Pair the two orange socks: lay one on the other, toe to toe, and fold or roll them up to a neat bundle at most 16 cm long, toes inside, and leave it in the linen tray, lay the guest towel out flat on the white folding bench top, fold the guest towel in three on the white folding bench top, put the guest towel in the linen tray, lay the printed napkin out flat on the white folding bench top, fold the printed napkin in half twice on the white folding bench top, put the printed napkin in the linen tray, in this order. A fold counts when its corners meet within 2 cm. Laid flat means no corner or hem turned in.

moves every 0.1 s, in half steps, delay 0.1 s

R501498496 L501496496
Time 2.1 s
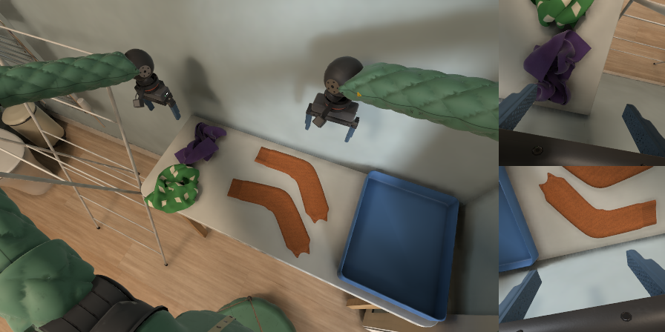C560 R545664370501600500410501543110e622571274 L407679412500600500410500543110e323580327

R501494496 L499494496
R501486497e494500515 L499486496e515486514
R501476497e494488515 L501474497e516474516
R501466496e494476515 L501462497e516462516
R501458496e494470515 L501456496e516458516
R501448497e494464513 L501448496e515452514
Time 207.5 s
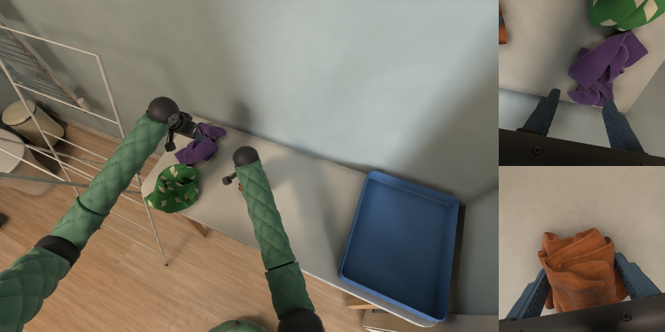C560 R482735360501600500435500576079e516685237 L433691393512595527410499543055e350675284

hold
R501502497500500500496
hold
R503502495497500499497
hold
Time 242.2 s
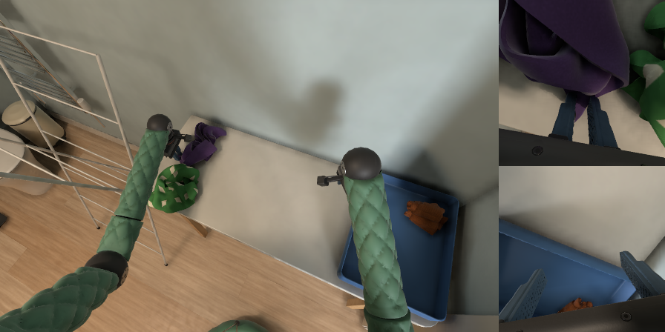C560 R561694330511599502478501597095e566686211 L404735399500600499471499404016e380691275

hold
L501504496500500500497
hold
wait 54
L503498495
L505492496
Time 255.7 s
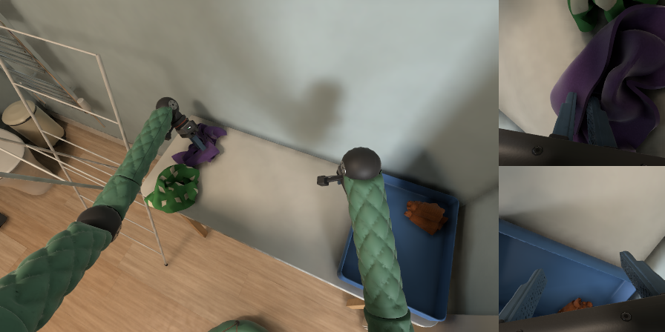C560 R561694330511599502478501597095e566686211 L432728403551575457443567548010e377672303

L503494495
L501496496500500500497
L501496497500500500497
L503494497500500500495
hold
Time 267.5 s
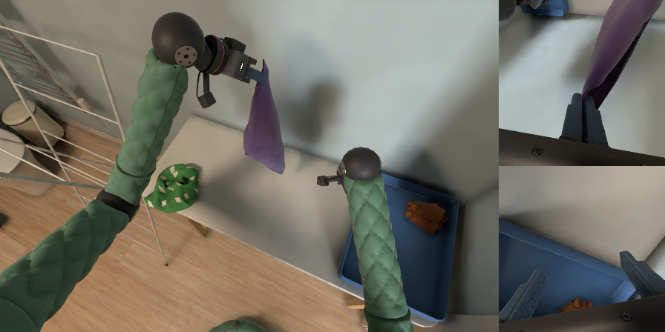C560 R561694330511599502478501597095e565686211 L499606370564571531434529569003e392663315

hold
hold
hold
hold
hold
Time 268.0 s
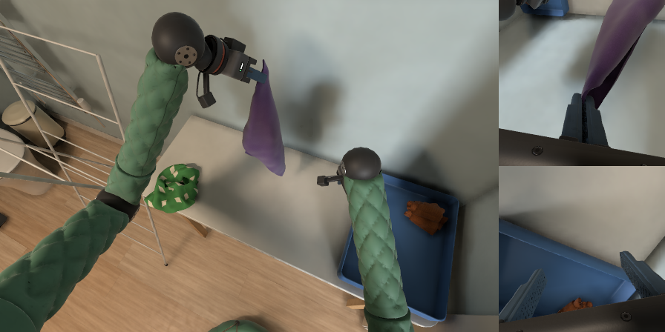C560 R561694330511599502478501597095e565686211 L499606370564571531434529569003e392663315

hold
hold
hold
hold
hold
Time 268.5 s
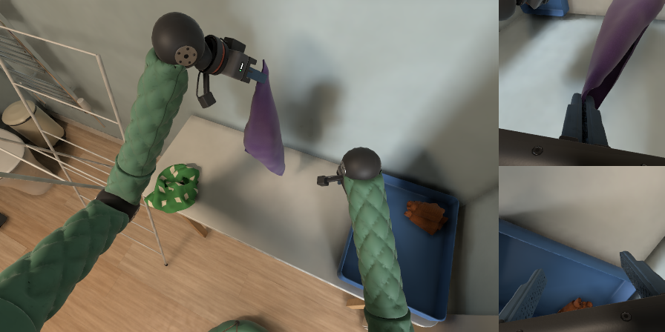C560 R561694330511599502478501597095e565686211 L499606370564571531434529569003e392663315

hold
hold
hold
hold
hold
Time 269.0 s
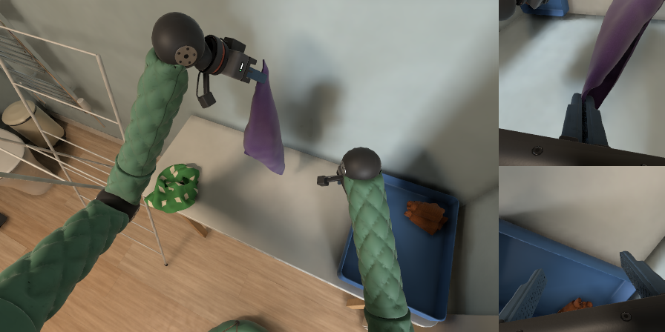C560 R561694330511599502478501597095e565686211 L499606370564571531434529569003e392663315

hold
hold
hold
hold
hold
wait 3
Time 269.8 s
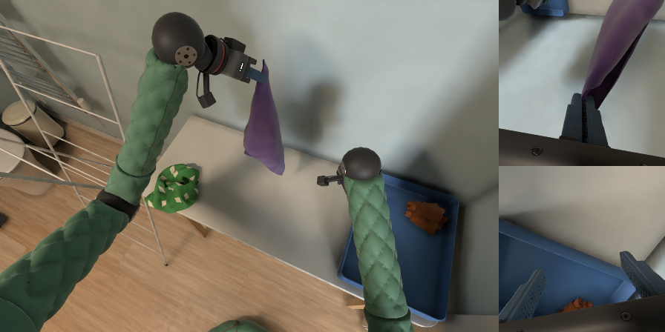C560 R561694330511599502478501597095e565686211 L499606370564571531434529569003e392663315

hold
hold
hold
L499496496507508502500
L496494495513516502500
L494494494517520501500
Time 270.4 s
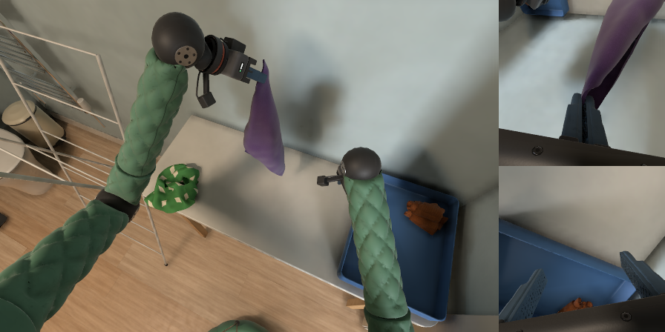C560 R561694330510599502478501597095e565686211 L499606370564570531436527572003e390662315

L492494494517520501500
L492494494518520503500
L494494494518520503500
L494496494516520503500
L496496493516520503500
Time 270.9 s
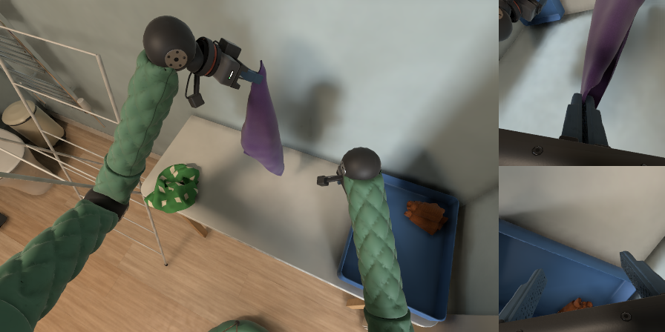C560 R561694330511599502478501597095e565687211 L496606369569567529451513586003e383661315

L494496494518520503500
L493496492517520501500
L493494492517520501500e487498498
L492492494516520503500
L492494494516520503500
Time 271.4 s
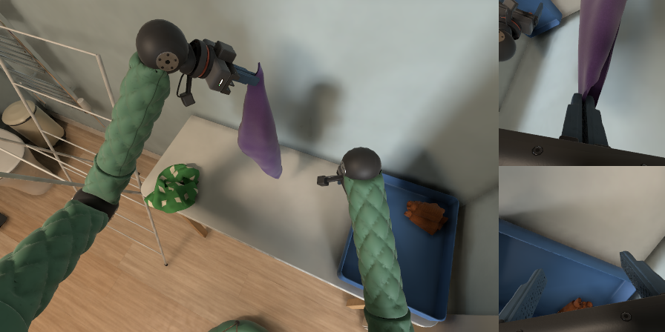C560 R561694330511599502478501597095e565687211 L494605368572564526467499594003e376660315

L493496492516520503500
L493496492518520503500
L491494492518520503500
L492494494517520501500
L492494494515520501500
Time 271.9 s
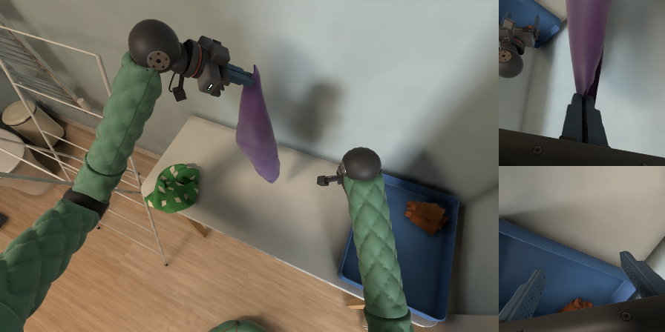C560 R561694330510599502478501597095e566687211 L492605368575562522485483597003e370658315

L491494492516520503500
L493492492518520503500
L493494492518520503500e494496502
L493494492516518503500
L496494493509512501500
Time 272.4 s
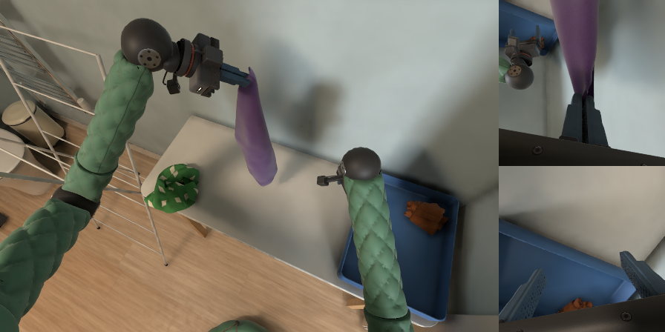C560 R561694330511599502478501597095e566687211 L489604367577561518503469595003e366656315

hold
hold
hold
hold
hold
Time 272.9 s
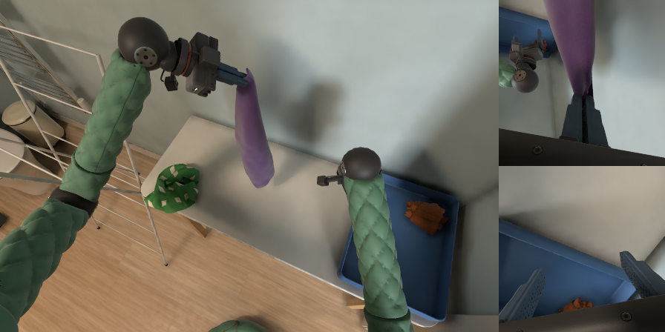C560 R561694330510599502478501597095e566687211 L489604367578561517506467594003e365656315

hold
L503496495
hold
hold
hold
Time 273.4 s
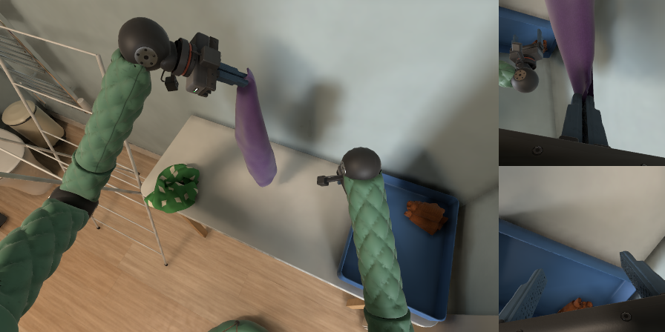C560 R561694330511599502478501597095e566687211 L489604366578561517506467594003e365656315

hold
hold
hold
hold
hold
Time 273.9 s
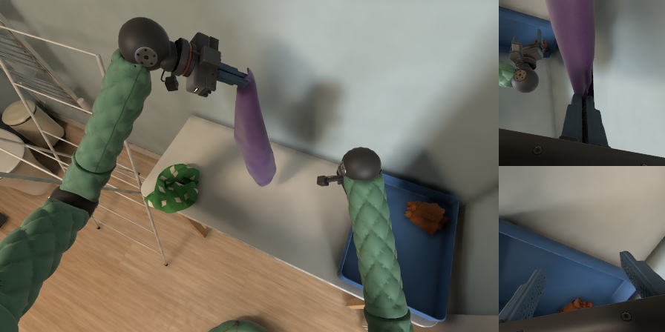C560 R561694330511599502478501597095e566687211 L489604366578561517506467594003e365656315

hold
hold
hold
hold
hold
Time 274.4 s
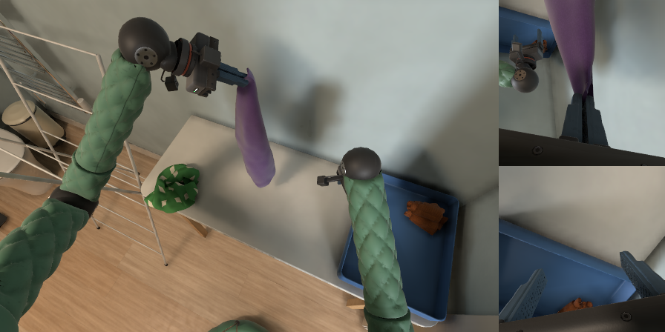C560 R561694330511599502478501597095e566687211 L489604366578561517506467594003e365656315

hold
hold
hold
hold
hold
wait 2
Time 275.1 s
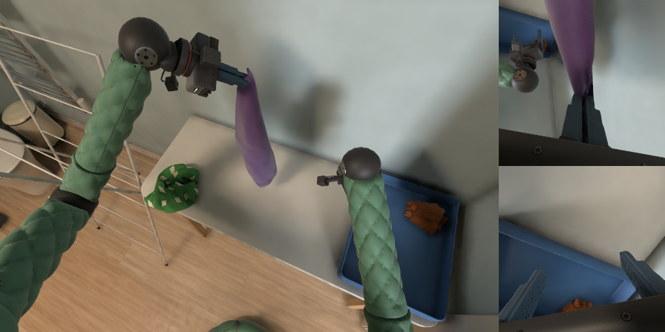C560 R561694330511599502478501597095e566687211 L489604366578561517506467594003e365656315

hold
hold
hold
hold
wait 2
R498498501508490499503 L503496497504508501500
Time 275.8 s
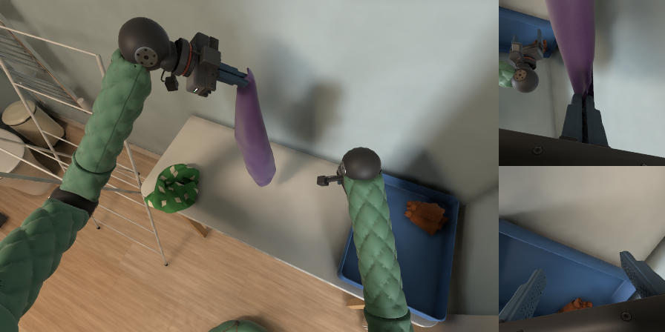C560 R561694330511599502478501597095e566687211 L489604366578561517506467594003e365656315

R494498506516480499500 L505496496509514503500
R492498507520476498500 L504496494509516503500
R492500507520476498493 L504496494509518503500
R490500509521476499500 L506494494509518501500
R491498511523474499492 L506494494509516501500
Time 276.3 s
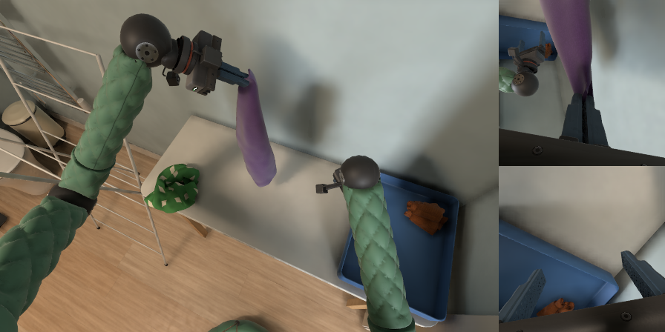C560 R559695332511598518460487591098e569688204 L490604366578562511519460590003e365654317

R490498509522474497500e520496477 L506496492509516503500
R492500507520476498500 L504496492511518503500
R492498509521476499500 L504494494509518503500
R490498508523476499497 L504494494509516501500
R492498507523476499507 L504494494509516501500
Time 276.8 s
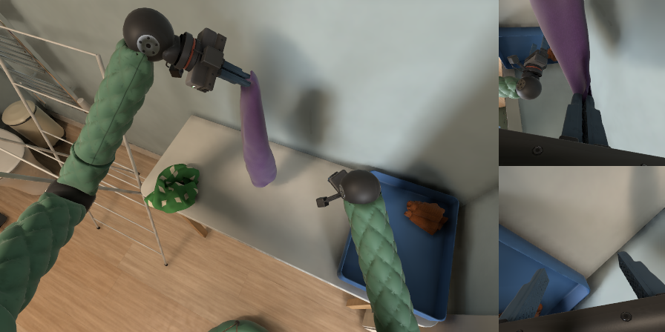C560 R556695335506592539440472575087e574688195 L491604366578563504533454582003e365651318

R491498505520476498500 L506496494509518503500
R492498507520476498500 L507496496509518503500
R491500505522474497500 L507498496509516503500
R489498506523476499500 L504498494509516503500
R489498504521476499496 L504496494509518501500
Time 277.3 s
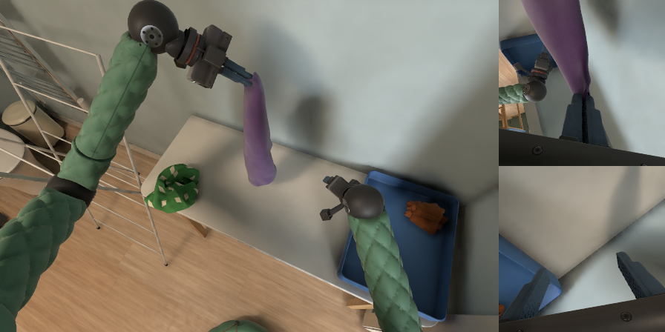C560 R553695338497583556425461553087e578688187 L493604365577564498546448572003e366649321

R489496504520476498500 L504494494509518501500
R490496503522474497495 L504494494509516503500
R490496503523474499500 L504494494511516503500
R490496503521476499500 L507496496509516503500e522496510
R490496503521476499500 L505496496509518503500
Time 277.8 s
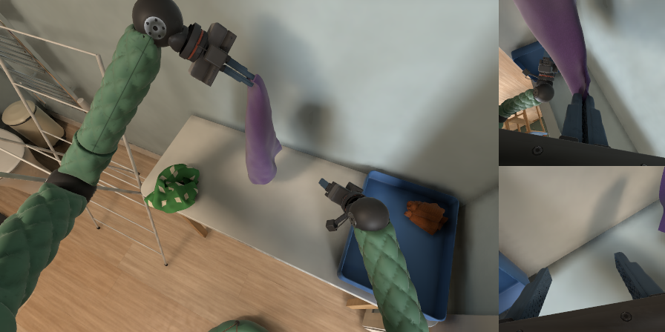C560 R550695339484571569415455527082e582686180 L493603365574566492557443559003e368646323

R491496505520476498500 L505496496509518501500
R489496504520476498500 L504496494509516501500
R486496502523476499496 L504496492509516503500
R486496502523474499500 L502496493509516503500
R487496500520474498500 L503496495509518503500
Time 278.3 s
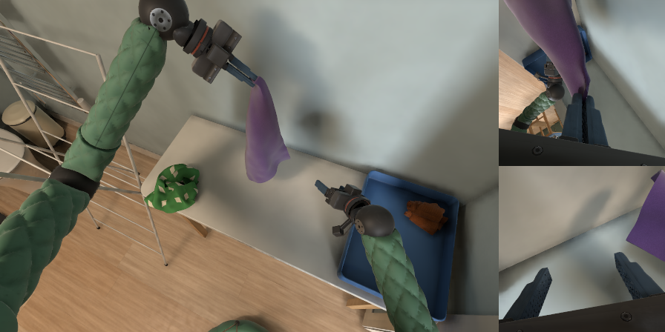C560 R547695341469557576411454498078e589682176 L495603364571569486567441545003e370644325

R488496502520476498500 L503496495509518503500
R485496501521476499500 L503496497511518501500
R488496502521474499500 L503498495511516501500
R488496502522474497496 L503496495509516503500
R487496500522476497500 L503494495509516503500
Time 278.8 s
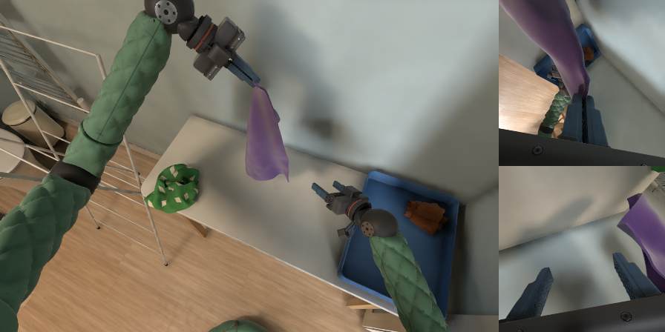C560 R544694342452544576414459470078e598676176 L495603364567572481573439529003e372641327

R487496498520476498495 L503494497509518503500
R487496498520476498500 L503496495509518503500
R487498498520474498500 L503496495509516501500
R487496498521474499500 L501496496509516501500
R487496498521474499497 L501498496509518503500
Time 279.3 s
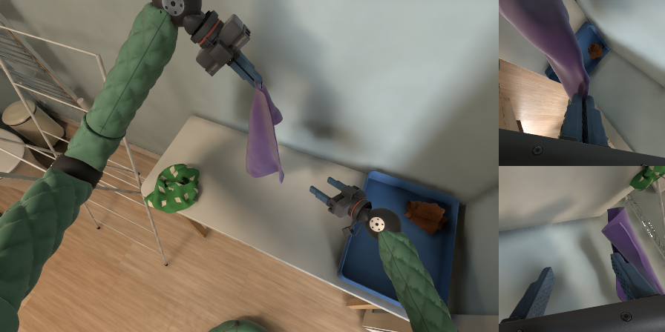C560 R540694342436531571423469444073e597676179 L496603364562575477578439512003e374638330

R485496499522476497500 L501498496509518503500
R485496499522476497500 L501496496509516503500
R487496498520476498500 L501496496511516501500
R489496497520476498500 L503496495511518501500e507480515
R489494497522476497500 L504496494509518503500
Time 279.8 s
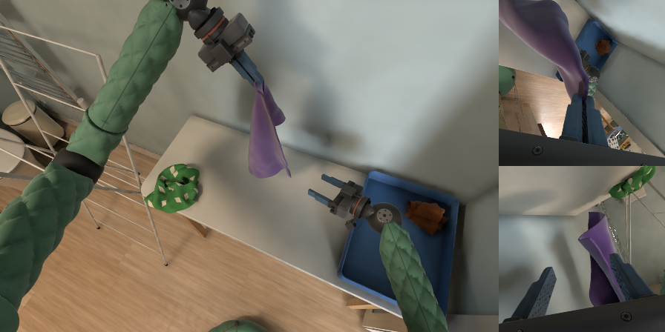C560 R537694342422520559438483424070e589681184 L497603363557578474580440494003e376635332

R489494497520476498496 L503494497509516503500e511478513
R489496497520474498500 L504496494509516501500e502470514
R491498497520476498500 L503496495509516501500e491462518
R492498496513486500500
R497496497504496501500
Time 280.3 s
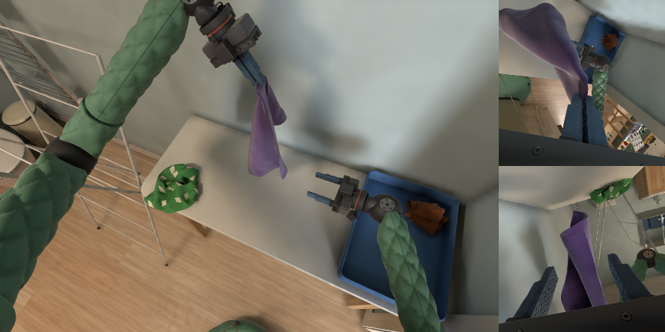C560 R534694342411512544455500411066e584683191 L498603363551582473579443478003e374628336

hold
hold
hold
hold
hold
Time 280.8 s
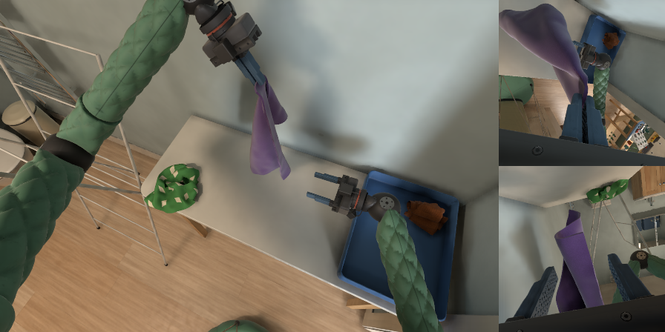C560 R534694342411511544456500410066e584683191 L498603363551581473579443478003e373628336

hold
R501498497
hold
R499498498
hold
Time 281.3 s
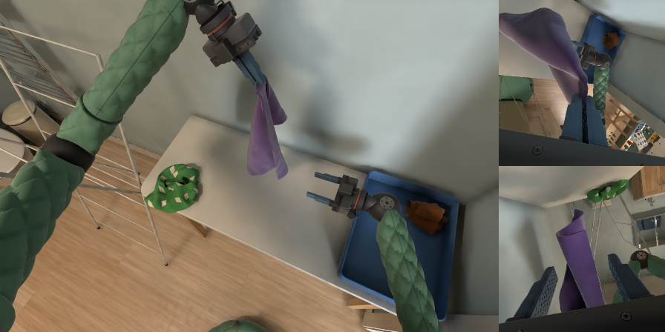C560 R534694342411511544456500410066e584683191 L498603363551581473579443478003e373628336

hold
hold
hold
hold
hold
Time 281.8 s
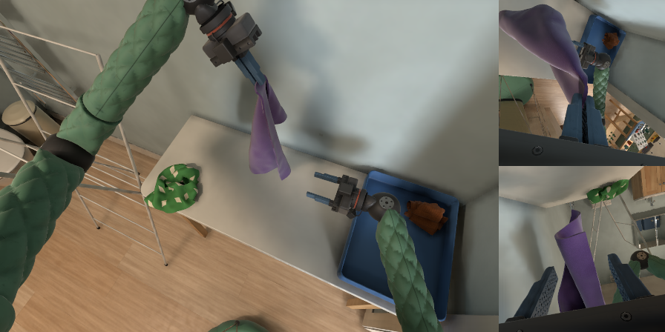C560 R534694342411511544456500410066e584683191 L498603363551581473579443478003e373628336

R501498496
hold
hold
hold
hold
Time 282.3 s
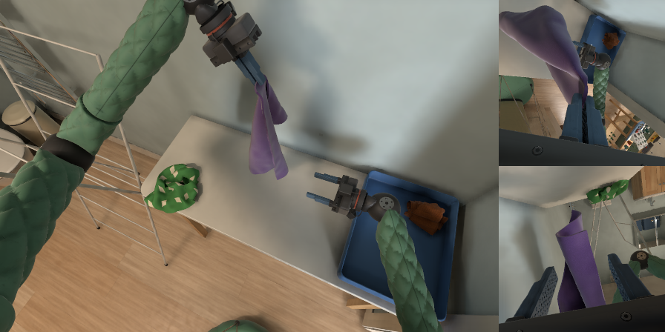C560 R534694342411511544456500410066e584683191 L498603363551581473579443478003e373628336

hold
hold
hold
hold
hold
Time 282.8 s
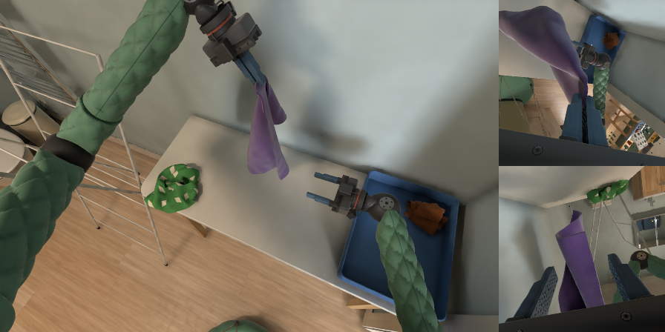C560 R534694342411511544456500410066e584683191 L498603363551581473579443478003e373628336

hold
hold
hold
hold
hold
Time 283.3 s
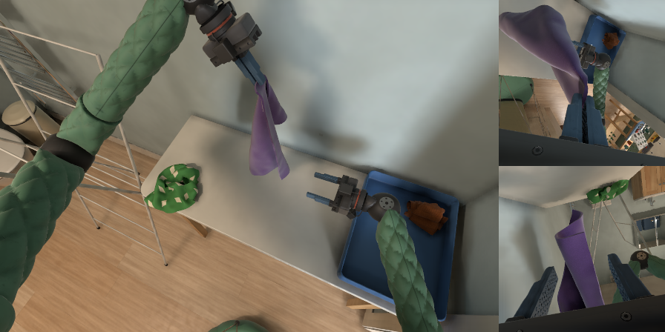C560 R534694342411511544456500410066e584683191 L498603363551581473579443478003e373628336

hold
hold
hold
hold
hold
hold
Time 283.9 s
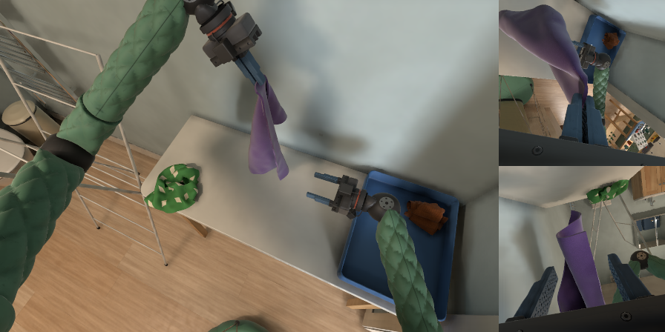C560 R534694342411511544456500410066e584683191 L498603363551581473579443478003e373628336

R499498496500502500503
R490500489500514500500e494504483
R481502481500528500496
R475504475500536500500 L501496496
R473504475502538499492
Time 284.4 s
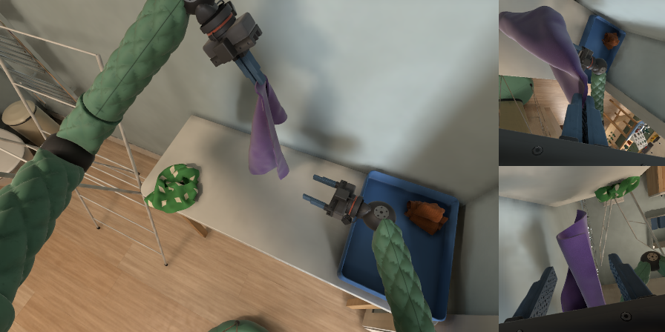C560 R530695339419512558442500419062e582686181 L498603363551581473579443478003e373627335

R474502479503540501500
R477502480503540501497
R479502482501538502500
R478502484501536502500
R479500488503534501500
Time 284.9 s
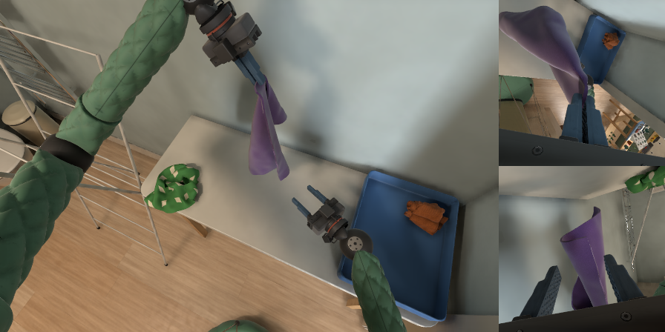C560 R524697335444511582417500444056e576690165 L498603363551581473579443478003e374627336

R480496492503532501500e460520481
R479496492503532501496
R480496496502532499500
R483498499500536500497e300564479
R487498504500538500500
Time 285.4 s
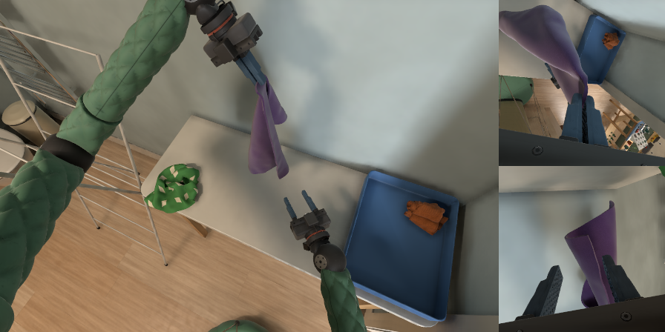C560 R519696334471509595404500471049e545702156 L498603363551581473579443478003e374627336

R490498508500536500500e302530506
R487502511500536500500e312516517
R490500509502530499500
Re426500518 L505498496503502501500
Re497500511
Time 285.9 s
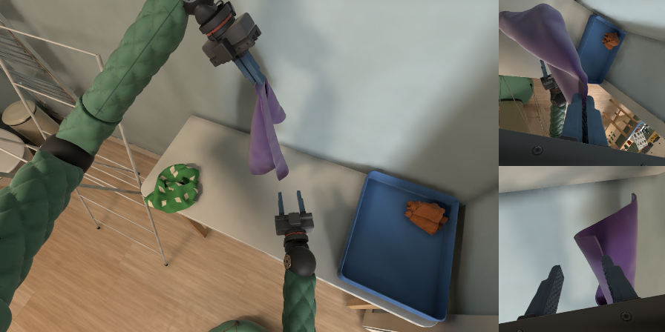C560 R516696337497508600400501497049e506706156 L498603363551582473579443478003e375627336

R504498499500504500503e513500513
R494500502500514500500 L504496494500500500500
R485500505500522500500e382490526
R484498503500518500496e423494523
R494498500e500502513 L495496497
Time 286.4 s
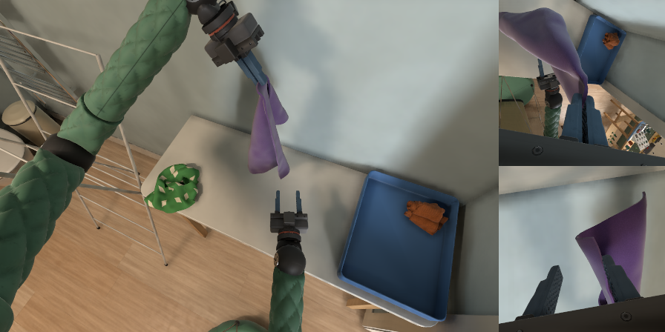C560 R514697338508508599400501508052e493705158 L498603363551582473579443478003e374627336

Re539506508
Re547506508
Re547504508
Re547504510
Re547504510
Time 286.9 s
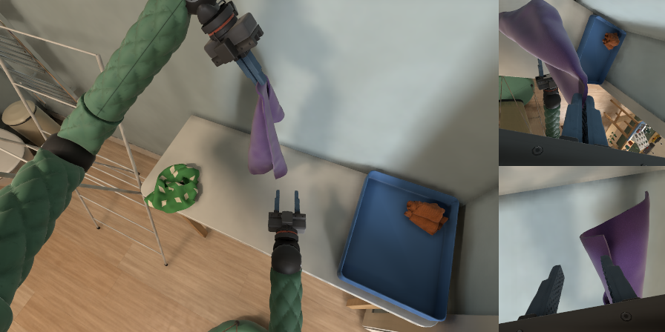C560 R514697338509508599400501509048e504706157 L499603363551582473579443478003e375627336

Re552502510
R496496501500504500503e520500515
R493496504502516499500e430496523
R489496506503522501500e385492527
R490498503501514502496e442496521
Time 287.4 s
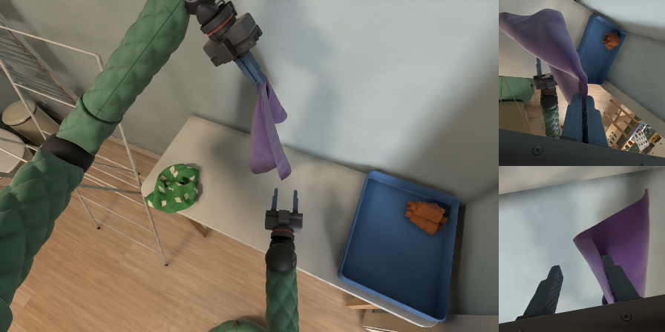C560 R513697339518507598402500518051e496705159 L498603363551582473579443478003e374627336

Re513502515
Re550506511
Re559506512
Re564504515
Re562502516
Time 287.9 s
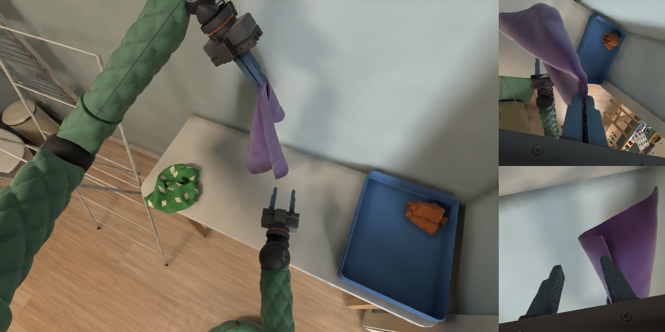C560 R513697339520508598402500520047e506706159 L498603363551582473579443478003e375627336

R492498502499510498500e499500523
R487498511499522498500e426496533
R484496509500520500500e435496532 L497496497
R492498502e501500523
Re543504515
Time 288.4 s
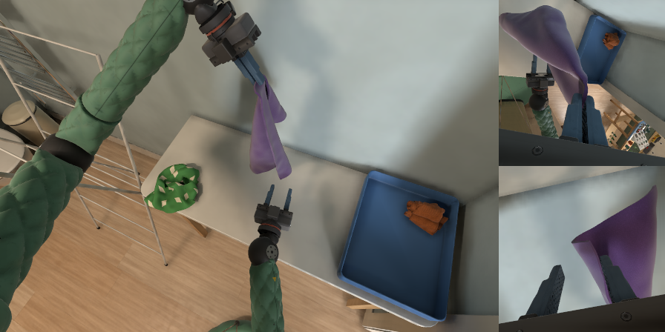C560 R510697341531508595405501531047e500706163 L497603363551582473579443478003e374627336

R507498496503502501503e552504517
R501496502503510501500
R489498510500520500500
R483496512500520500496e437494540
Re502500527
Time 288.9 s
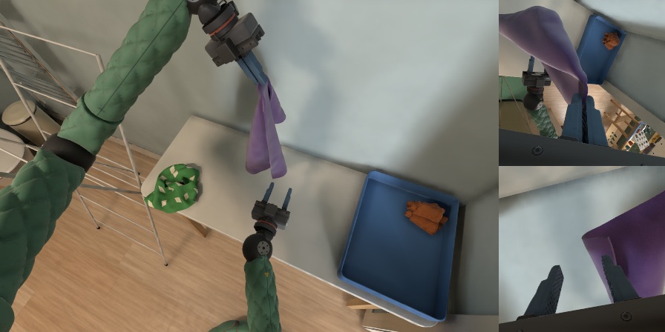C560 R509697343541507591409500541050e496705167 L498603363551582473579443478003e374627336

Re544504519
R505498496e557504519
R501498502500506500500e530500528
R492498509500518500500
R483496514500522500500
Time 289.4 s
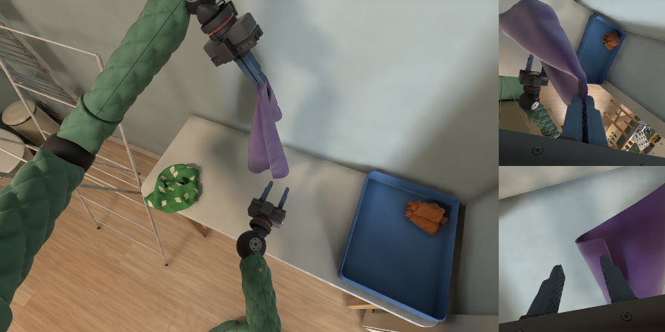C560 R508697345547507588412500548046e502706171 L499603363551582473579443478003e375627336

R487496506500514500503
hold
R503496497
R505496496500500500496
hold
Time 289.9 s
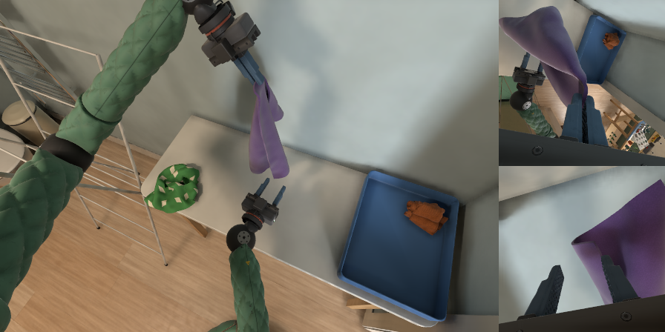C560 R507697346553507585415500553048e497705174 L498603363551582473579443478003e375627336

hold
hold
hold
hold
hold
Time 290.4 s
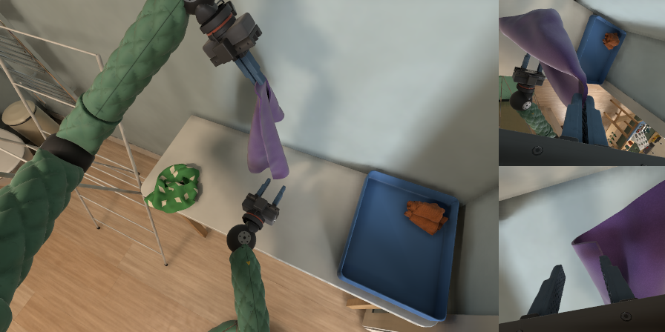C560 R506697346553507585415501553045e497705174 L498603363551582473579443478003e374627336

hold
hold
hold
hold
hold
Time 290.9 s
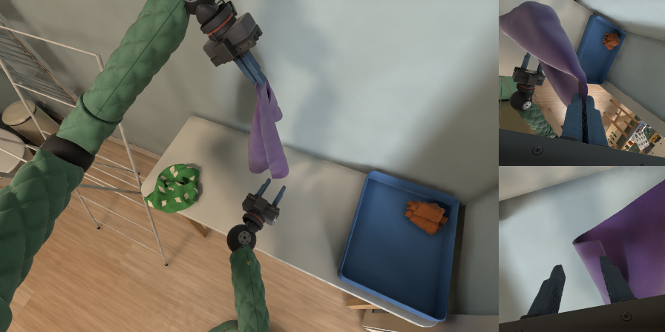C560 R507697346553507585415501553045e497705174 L498603363551582473579443478003e374627336

hold
hold
hold
hold
hold
